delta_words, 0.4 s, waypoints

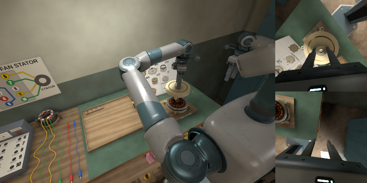R 591 553 758, 0 100 0, 90 0 43, 52. L 230 551 715, -1 100 -1, -16 -1 -99, 47. Base. Camera 775, -5 63 77, 100 8 0

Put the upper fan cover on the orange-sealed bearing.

R left 1 tipaway 0 L right 12 down 54 away 4 tipaway 1 close 10 B500500500
